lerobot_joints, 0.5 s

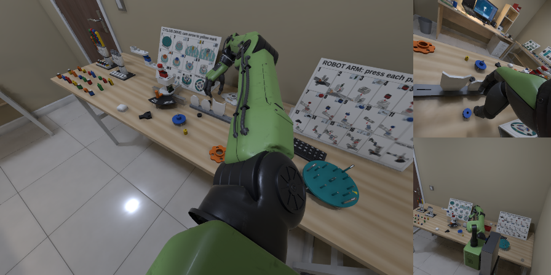R joints -54 113 33 94 68, 385 -612 85, -5 5 -100, 54 84 2, 35, tips 15 22 124, 23 72 125, 6 72 125, -10 40 66. Torso joints 524. Base. Head -58 50. Camera 91 -66 475, 34 -54 -77, -85 -53 0
{"j1.pos": -53.7, "j2.pos": 112.8, "j3.pos": 32.7, "j4.pos": 93.6, "j5.pos": 67.9, "grip.pos": 37, "thumb_x.pos": 15.3, "thumb_y.pos": 21.8, "thumb_z.pos": 124.1, "index_x.pos": 23.3, "index_y.pos": 71.9, "index_z.pos": 125.3, "middle_x.pos": 5.9, "middle_y.pos": 72.4, "middle_z.pos": 124.9, "ring_x.pos": -10.1, "ring_y.pos": 40.3, "ring_z.pos": 66.3, "t1.pos": 524.3, "forward.pos": 0.0, "left.pos": 0.0, "turn_left.pos": 0.0, "pan.pos": -57.9, "tilt.pos": 50.0}

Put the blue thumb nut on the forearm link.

{"j1.pos": -54.9, "j2.pos": 109.3, "j3.pos": 36.9, "j4.pos": 84.8, "j5.pos": 66.7, "grip.pos": 38, "thumb_x.pos": 15.4, "thumb_y.pos": 21.0, "thumb_z.pos": 124.0, "index_x.pos": 23.4, "index_y.pos": 71.8, "index_z.pos": 125.3, "middle_x.pos": 5.9, "middle_y.pos": 72.7, "middle_z.pos": 124.9, "ring_x.pos": -10.1, "ring_y.pos": 40.3, "ring_z.pos": 66.7, "t1.pos": 524.3, "forward.pos": -0.1, "left.pos": 0.0, "turn_left.pos": 0.0, "pan.pos": -57.9, "tilt.pos": 50.0}
